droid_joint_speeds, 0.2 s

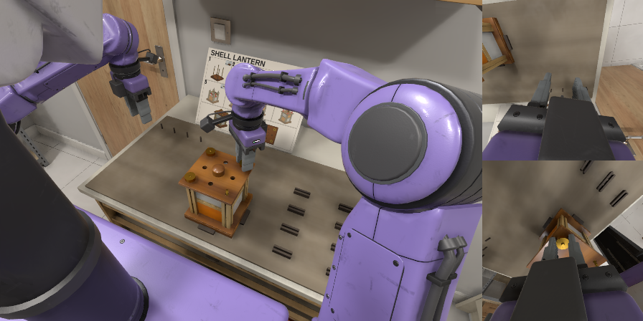R joints 152 -3 42 92 4 -78 111, 446 15 183, 0 0 -100, -67 -75 0, 24. L joints 108 69 96 103 -22 -143 -104, 461 345 217, 0 0 -100, 28 96 0, 44. Torso joints 725. Base. Camera 39 -136 626, 65 26 -71, 40 -92 3

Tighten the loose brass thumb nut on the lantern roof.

[-0.02, 0.03, 0.03, 0.00, -0.03, -0.03, 0.05, 0.53, 0.01, -0.01, 0.00, 0.00, 0.01, -0.01, 0.01, 0.53, -0.003, 0.000, 0.000, 0.00]
